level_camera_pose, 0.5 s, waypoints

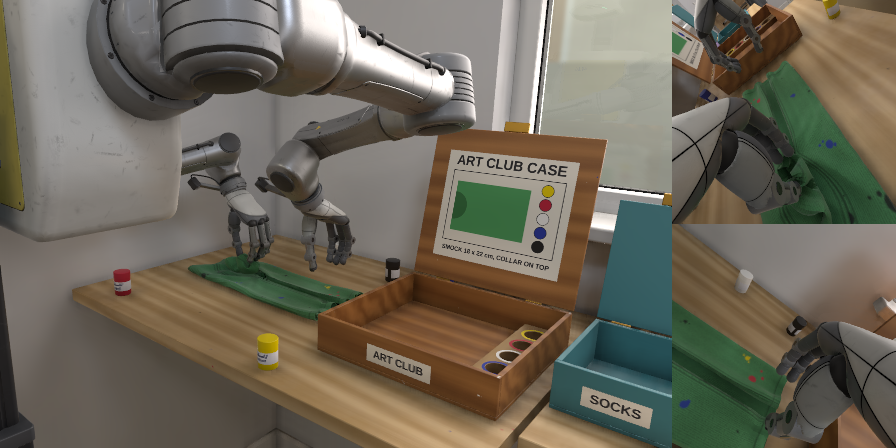R -19 366 1139, 0 100 0, 65 0 76, 47, tips 13 19 134, 25 83 135, 7 83 135, -11 83 131. L -204 408 1310, -4 100 4, -78 -5 62, 30, tips 15 -27 134, 25 -74 136, 6 -74 135, -11 -74 132. Base. Camera 471, 1 25 97, 100 -2 0
R495591535500600500565500576047t500500500i500500500m500500500r500500500 L449602577496600504422495562030t500500500i500500500m500500500r500500500 B500500500

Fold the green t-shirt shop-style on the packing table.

Rt499500500m500501500r500501500 L446597581496600503414495550030t500500501
